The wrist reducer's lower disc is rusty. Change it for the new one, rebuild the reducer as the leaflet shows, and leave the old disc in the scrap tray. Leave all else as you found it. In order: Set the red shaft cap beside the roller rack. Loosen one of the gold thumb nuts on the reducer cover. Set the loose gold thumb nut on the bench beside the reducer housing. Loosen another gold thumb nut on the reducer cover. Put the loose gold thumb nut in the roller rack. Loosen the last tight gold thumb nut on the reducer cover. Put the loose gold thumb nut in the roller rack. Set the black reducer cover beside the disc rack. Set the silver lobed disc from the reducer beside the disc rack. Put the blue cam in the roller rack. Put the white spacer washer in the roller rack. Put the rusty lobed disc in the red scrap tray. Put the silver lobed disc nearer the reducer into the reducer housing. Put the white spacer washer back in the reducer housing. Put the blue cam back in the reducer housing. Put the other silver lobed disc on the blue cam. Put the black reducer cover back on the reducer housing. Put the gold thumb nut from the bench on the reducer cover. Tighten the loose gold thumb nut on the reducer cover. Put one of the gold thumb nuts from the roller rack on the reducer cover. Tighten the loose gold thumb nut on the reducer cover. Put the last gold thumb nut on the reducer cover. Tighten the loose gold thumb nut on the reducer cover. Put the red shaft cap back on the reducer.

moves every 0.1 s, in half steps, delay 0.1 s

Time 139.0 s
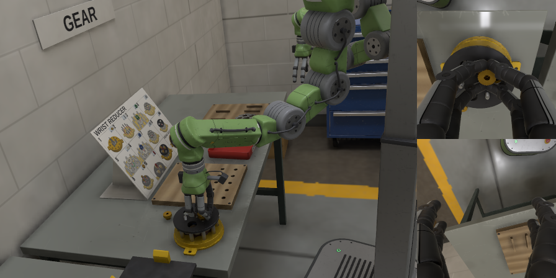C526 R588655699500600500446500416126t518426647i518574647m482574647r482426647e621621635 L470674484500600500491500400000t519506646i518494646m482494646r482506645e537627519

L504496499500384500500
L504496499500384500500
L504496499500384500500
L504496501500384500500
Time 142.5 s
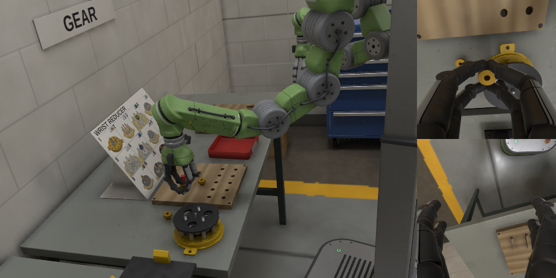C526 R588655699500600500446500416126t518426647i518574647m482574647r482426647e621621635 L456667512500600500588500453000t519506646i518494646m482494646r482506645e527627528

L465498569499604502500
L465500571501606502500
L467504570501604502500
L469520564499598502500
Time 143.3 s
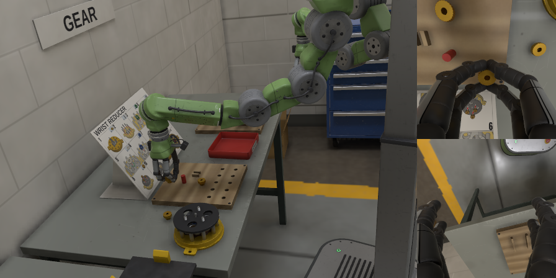C526 R588655699500600500446500416126t518426647i518574647m482574647r482426647e621621635 L441677539501600500467500406000t519506646i518494646m482494646r482506645e518622539

L505538497
L505514497
L504504499t499492496i500513494m500513494r500487494
Lt499491496i500515493m500514493r500486494
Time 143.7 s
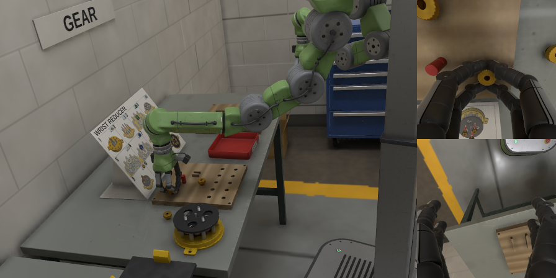C526 R589655699500600500446500416126t518426647i518574647m482574647r482426647e621621635 L441687539499600500466500406000t519506646i518494646m482494646r482506645e519626539

Lt499490495m500515492r500485493
L500498500500500500500
hold
L502500499
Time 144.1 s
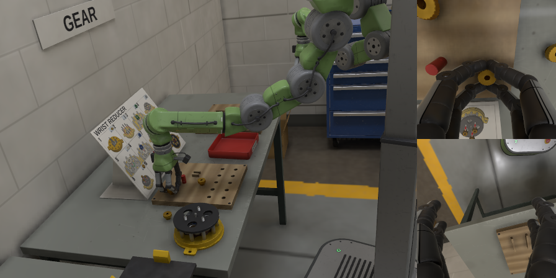C526 R588655699500600500446500416126t518426647i518574647m482574647r482426647e621621635 L441687540499600500466500406000t519506646i518494646m482495646r482506646e519626539

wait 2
L502498501
hold
Lm500514492
Lt499491495i500514493m500513492r500486493
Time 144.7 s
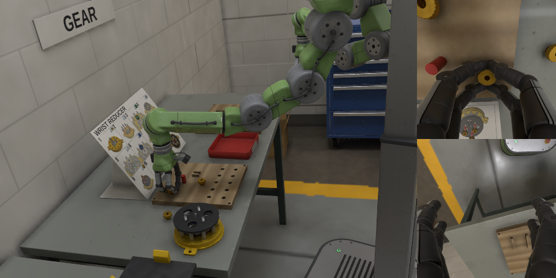C526 R588655699500600500446500416126t518426647i518574647m482574647r482426647e621621635 L441687540499600500466500406000t519506646i518494646m482495646r482506646e519626539

L502498499m500513493
L504502499t499497497i500508495m500507495r500493495
L504504499t499506500i500496499m500496500r500504500
L504504499501500498500t499512501i500488501m500488501r500512501
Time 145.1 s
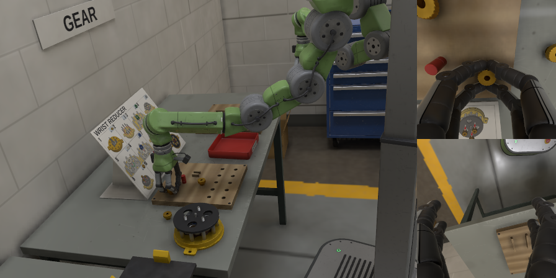C526 R588655699500600500446500416126t518426647i518574647m482574647r482426647e621621635 L441687540499600500466500406000t519507645i518494645m482494645r482506645e519626539

Lt499512502i500487502m500486502r500513502
L504502499t500510501i500487502m500487502r500513502
Lt500503501i500495501m500495501r500506501
Lm500499500r500501500
